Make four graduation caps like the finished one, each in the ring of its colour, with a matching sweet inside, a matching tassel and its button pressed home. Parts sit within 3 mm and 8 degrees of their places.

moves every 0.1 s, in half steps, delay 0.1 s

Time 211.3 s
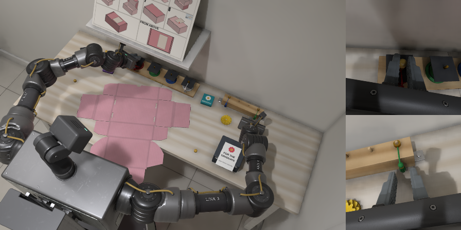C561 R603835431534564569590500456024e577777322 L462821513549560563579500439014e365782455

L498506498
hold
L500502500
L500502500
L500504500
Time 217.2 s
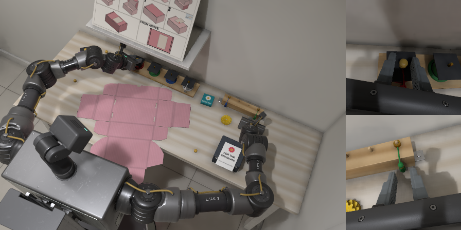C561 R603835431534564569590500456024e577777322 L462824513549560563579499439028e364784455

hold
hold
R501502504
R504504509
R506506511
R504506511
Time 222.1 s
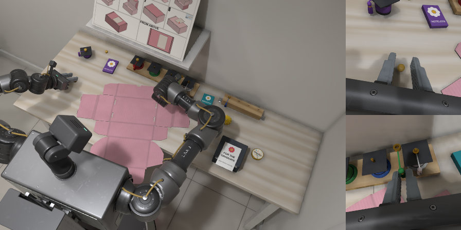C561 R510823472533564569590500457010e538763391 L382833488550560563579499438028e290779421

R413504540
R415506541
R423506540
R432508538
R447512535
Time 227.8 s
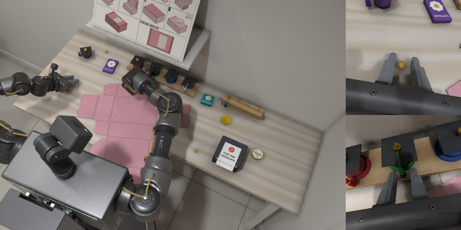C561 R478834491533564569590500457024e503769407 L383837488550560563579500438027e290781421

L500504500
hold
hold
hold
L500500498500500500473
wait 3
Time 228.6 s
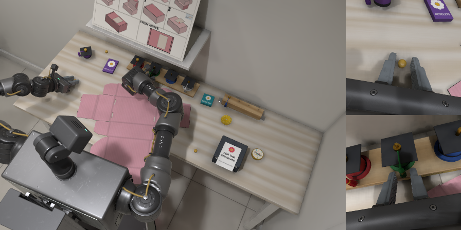C561 R478834491533564569590500457024e502769407 L383838488550560562579499438024e290781421

hold
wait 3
R497496493 L500492500
R495492485 L502482500
R495482473 L507466503
R503478462 L519454506
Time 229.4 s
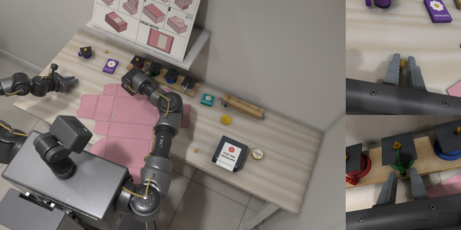C561 R477833489533564569590500457024e504769406 L383836488550560562579499438014e290780421

R531480455 L546452507
R560486452 L570458507500500502500
R582492455e580480475 L586468508500502502500e565506563
R588498456498500500500e583478471 L592476508
R588500458e582484463 L593480506500502500500
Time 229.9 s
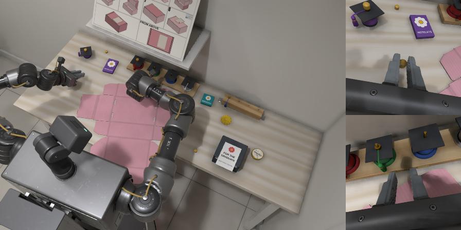C561 R487829479533564570590501457024e516766403 L396826490550560562578500438014e299781431

R584500463 L589482505500502500500
R584498463 L590480507
R585504461 L591486505500502500500
R582502463 L591484505500502500500
R581500463500502500500 L591484505500502500500
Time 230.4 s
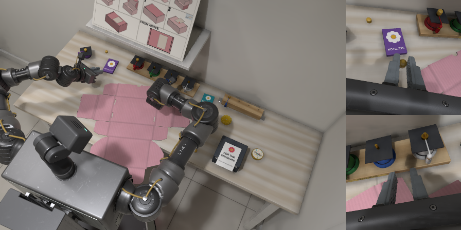C561 R511829468533564569590500457024e541764389 L421821491551560561577500436014e324782447

R581500463 L593486506500502500500
R582498463 L592486508502502500500
R587498462 L590488507500502500500
R585498461 L588490509500502500500
R583498461 L588492509500502500500
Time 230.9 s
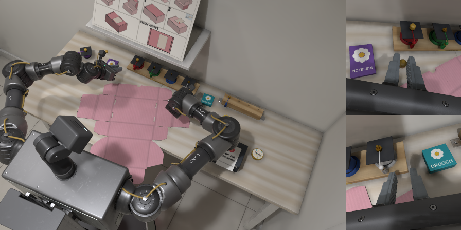C561 R530828459534564569590500456024e555764376 L443818493552560560576500435014e343782453

R581500461 L592492510502502500500
R584504465 L593492512
R585506470 L593496514500502500500
R589512481 L592502520
R586518488 L587508523
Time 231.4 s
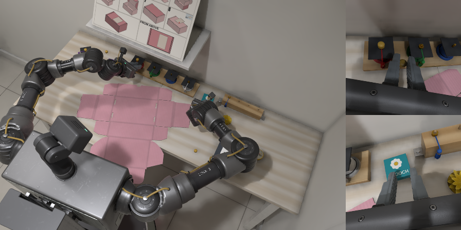C561 R554829450534564569590500456024e570766352 L469817496553561559574500433014e371781455

R573524494 L571514522
R556522494 L553518518
R537514497e503502484 L534514513
R520508500 L519512508
R508502502
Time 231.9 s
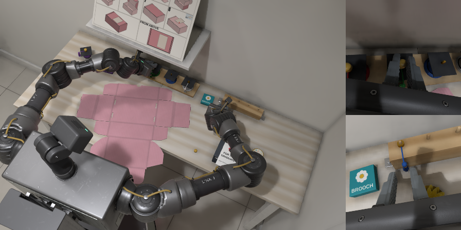C561 R568834448534565569590500456024e573768346 L483820501553561559574500433014e382781453

L500504502
R500500500
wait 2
L498500502
L496502501
L494504501
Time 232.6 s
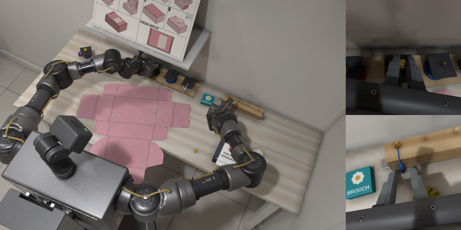C561 R569835448534564569590500456024e573768345 L484821501553561559574500433014e383781453

hold
L498504502
hold
L500504500
hold
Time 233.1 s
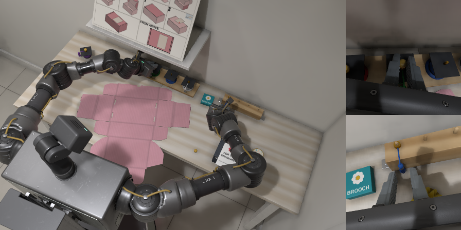C561 R569835448534564569590500456024e573768345 L483822502553561559574500433014e382782453

L500502500
L500502500
L498504500
hold
L498502500
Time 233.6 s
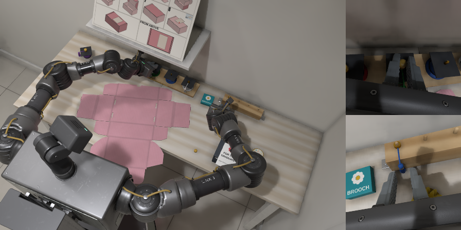C561 R569835448534564569590500456024e573768345 L483823501553561559574500433014e382782453

L500502500
L500502500
L500504500
hold
hold
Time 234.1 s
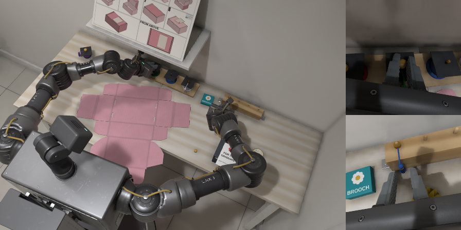C561 R569835448534564569590500456024e573768345 L483824502553561559574500433014e382783453

L498504500
hold
hold
L500500500
hold
hold
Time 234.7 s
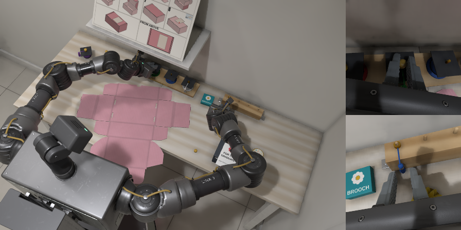C561 R569835448534564569590500456024e573768345 L483824501553560559574500433014e382783453

hold
hold
hold
hold
L500502500
hold
L500504500
L500506502
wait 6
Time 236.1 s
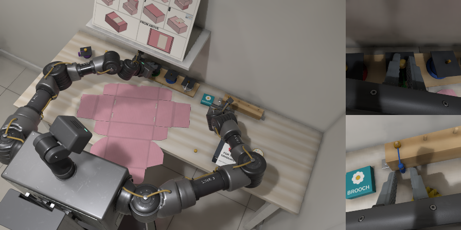C561 R569835448534564569590500456024e573768345 L483824502553560559574500433014e382783453

L500504500
L498502500
L498500500
L498498500
L498496500
hold
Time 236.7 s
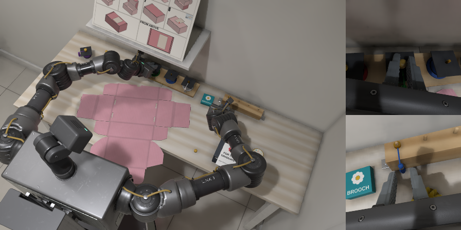C561 R569835448534564569590500456024e573768345 L483824501553561559574500433014e382783453

hold
hold
L500498500
hold
hold
L502500500
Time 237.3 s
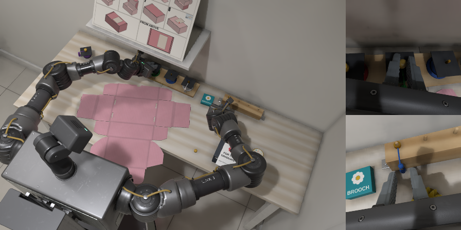C561 R569835448534564569590500456024e573768345 L483823501553561559574500433014e382783453

L502500498
L502500498
L500502500
hold
hold
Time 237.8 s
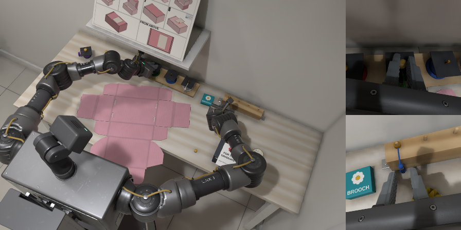C561 R569835448534564569590500456024e573768345 L484824501553561559574500433014e382783453

L500502500
hold
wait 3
L500500500500500500514
hold
hold
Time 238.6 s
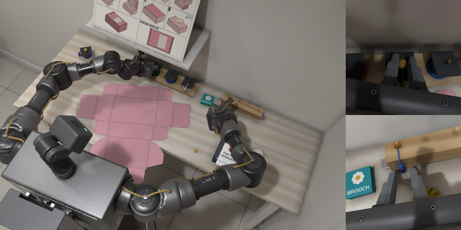C561 R569835448534564569590500456024e573768345 L484824502553561559574500433028e383783453

hold
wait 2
R501500504
R503502507
R504506511
R504508511
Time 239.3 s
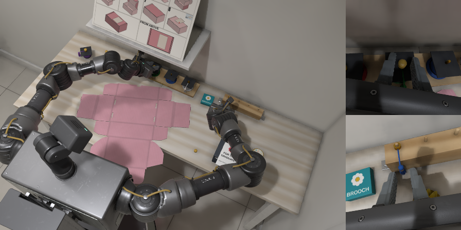C561 R570835449534564569590500456024e572768346 L484824502553561559574500433028e383783453

R502506511
R501502506
R501500504
hold
hold
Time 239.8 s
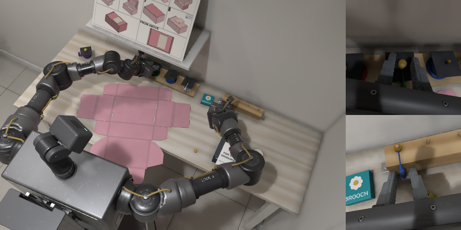C561 R571836451534564569590500456024e572769348 L484824502553561559574500433028e383783453

hold
R500500500500500500475
hold
hold
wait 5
R500496500 L498494498
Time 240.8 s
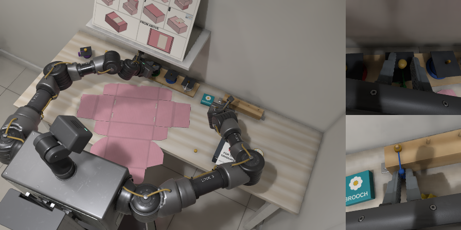C561 R571836451533564569590500456010e572769348 L484824502553561559574500433028e383783453

R500490500 L496486497
R500480500 L489476492
R498470498 L476472485500498500500
R498460498 L451478478500492500500
R494454499 L429488478500488498500
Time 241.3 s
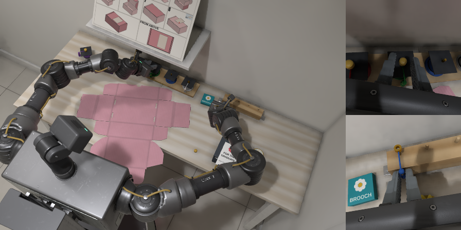C561 R571831451533564569590500456010e572767347 L479819499552560560576500435028e378781454

R479452502 L416496492500484498500
R458458506 L414500512500480500500
R443470511 L417504529500476502500
R436484516 L419510539500472502500
R433496520e476488552 L420514544500470500500
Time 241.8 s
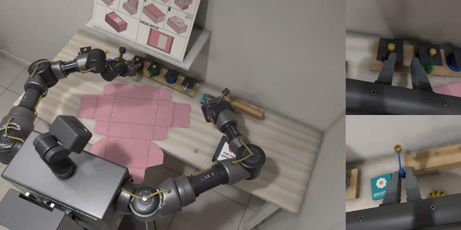C561 R562822452533564569590500456010e571762350 L459818501542560568585500447028e367783455

R433500522 L422514546500470500500
R435502522 L420514548500470500500
R435502522 L420514548500470500500
R435502522 L420516546500470500500
R432502524 L424518544500472500500
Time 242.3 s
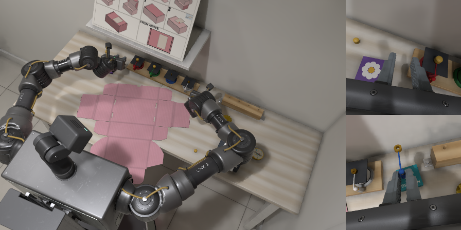C561 R545822458533564569590500456010e564761364 L439822513523560577596499471028e359784455

R432502524500498500500 L425520549500474502500
R434502526 L431520554500476500500
R436500526e453494552 L440526560500480500500
R434500524e451492556 L449530562500482500500
R434500524 L463528556500486500500
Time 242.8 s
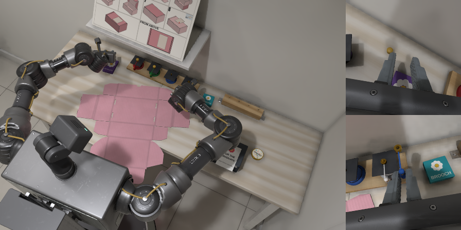C561 R528822465533564569590500457010e554761377 L422828527506560580600500492028e354785454

R436502526 L475522544500492500500
R436502526 L488514530502496500500
R435504528 L495508517
R439508529
R441512531 L500500502
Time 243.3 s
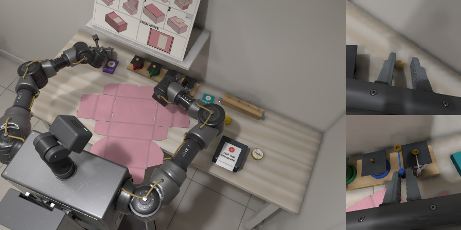C561 R510823473533564569590500457010e537762392 L417833536502560580600500498028e355785454

R451514531
R460518529500498500500
R471518525
R478516520
R487508514
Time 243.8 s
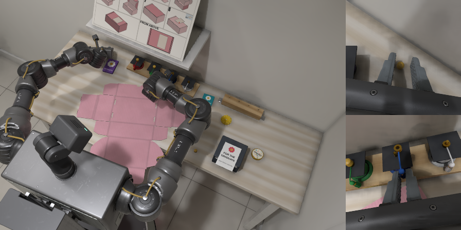C561 R501827479533565569591500458010e528764397 L417833536502560580600500498028e355785454

R492504509
R497502504
hold
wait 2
R500500500
R502504500
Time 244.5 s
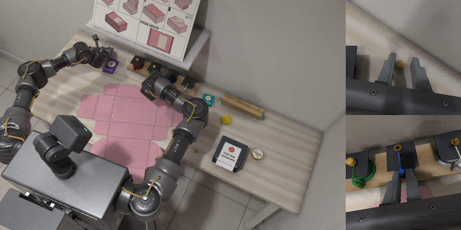C561 R499828481532564569591500458010e526765399 L417833536502560580600500498028e355785454

R502506500
R504506501
R502506500
R502506498
R500504498
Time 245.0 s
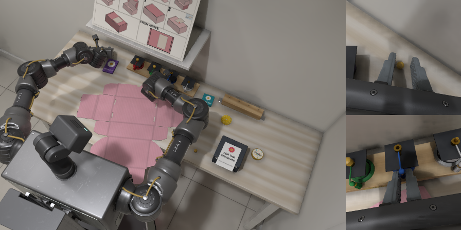C561 R500830481532564569591500458010e526766398 L417833536502560580600500498028e355785454

R500502500
R500502500
R500504500
hold
R500502500
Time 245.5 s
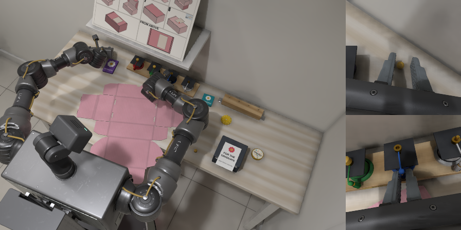C561 R500831481532564569591500458010e526767398 L417833536502560580600500498028e355785454

R500502500
hold
R500502500
R500502500
R500504498
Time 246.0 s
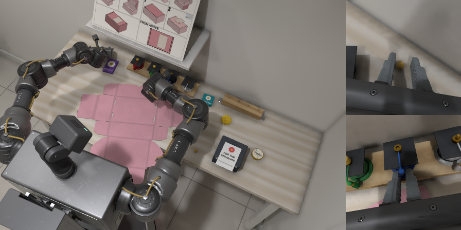C561 R500831481532564569591500458010e526767398 L417833536502560580600500498028e355785454

R500504498
R500504500
R500504500
R500504500
R500504500
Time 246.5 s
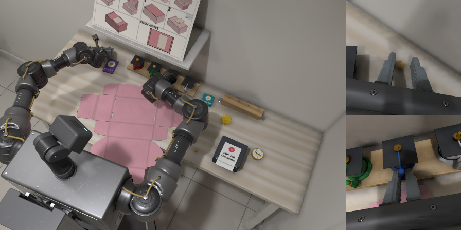C561 R500833481532564569591500458010e526768398 L417833536502560580600500498028e355785454

R500504500
R500504498
hold
R500500500
hold
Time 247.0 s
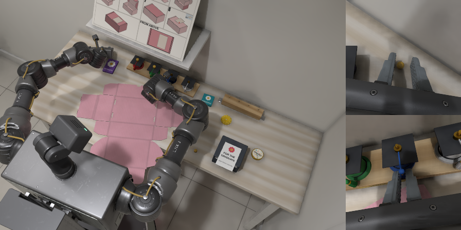C561 R500833481532564570591500458010e527768398 L417833536502560580600500498028e355785454

hold
hold
hold
hold
R500500500500500500514
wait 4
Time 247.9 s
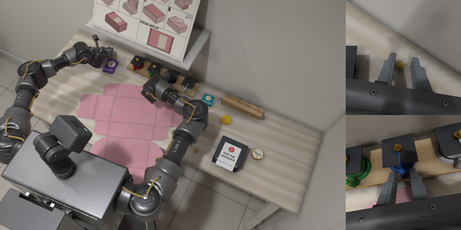C561 R500833481532564569591500458024e526768398 L417833536502560580600500498028e355785454

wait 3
L500500500
L500502502
L500504502500500500503
L500508502
L498510502
L498512502500500500496
L498512502
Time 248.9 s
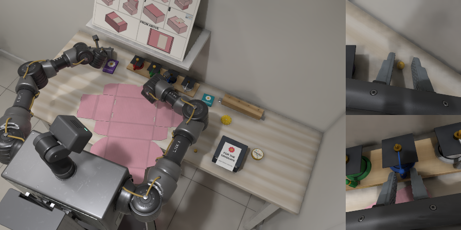C561 R500833481532564569591500458024e526768398 L417835536502560580600500498031e355785454

L500512502
L500510502
L500510500
L500508500
L500506500
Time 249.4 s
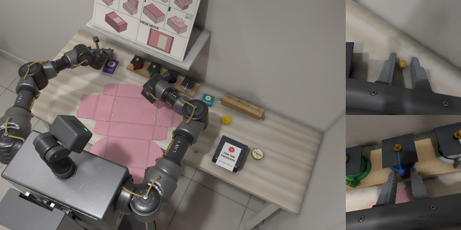C561 R500833481532564569591500458024e526768398 L417838537502560580600500498027e355787454

hold
hold
hold
L498498500500500500473
hold
L500500500
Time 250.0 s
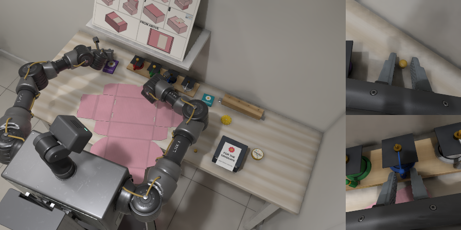C561 R500833481532564569591500458024e526768398 L416838537502560580600500498019e355787454

hold
hold
L500500498
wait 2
R497496493 L500492500
R495490485 L500484500
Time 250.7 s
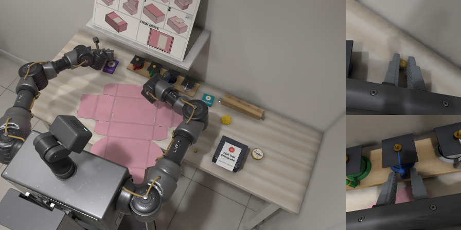C561 R500833481532564569591500458024e526768398 L416838537502560580600500498014e355787454

R495482473 L501466496
R503476462 L506454489
R529474453 L523448468500506500500
R557476448 L541454445500512500500
R577482450500500500500 L554462433500516500500
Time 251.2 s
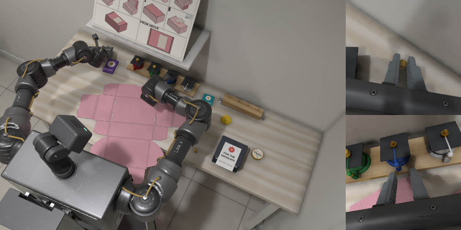C561 R501829474532564570591500458024e531766396 L418830534503560580600499496014e354784454

R582486453500498500500 L562470432500520502500
R586490455500496500500 L569476436498522502500
R586490455 L575478439498524500500
R584490455500496500500 L580482444500524500500
R582488457500496500500 L579484448500526500500
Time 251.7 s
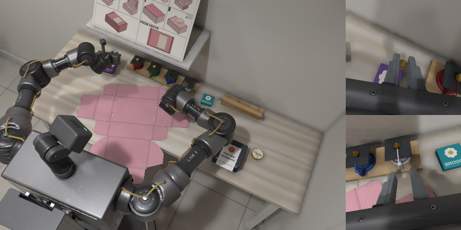C561 R522825461531564570591500460024e551764380 L434822517517560578598500479014e358784455

R582490457500496502500e568492411 L581486448500528500500
R584490457500496502500 L581486448500528500500
R582488457500494500500 L584490447500528500500
R582486457500494500500 L586492447500528500500
R582482457500494500500 L587494452500526500500
